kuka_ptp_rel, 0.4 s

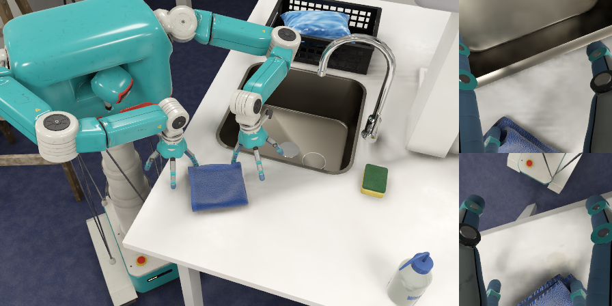R joints 92 -1 -84 80 91 -84 26, 309 110 921, -4 -10 -99, 32 94 -11, 126, tips 0 -73 123, 72 0 123, 0 73 123, -72 0 123. L joints 43 70 -47 121 -113 95 127, 398 353 930, 11 15 -98, 32 93 18, 126, tips 0 73 123, 90 0 114, 0 -73 123, -95 0 110. Torso joints 482. Camera 1139 -107 1923, -60 29 -75, 45 90 0

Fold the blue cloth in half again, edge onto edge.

R: PTP_REL {A1 -0.04, A2 -0.11, A3 -0.04, A4 -0.06, A5 -0.04, A6 0.03, A7 0.04}
L: PTP_REL {A1 -0.22, A2 -0.08, A3 -0.16, A4 -0.20, A5 -0.31, A6 -0.30, A7 -0.13}
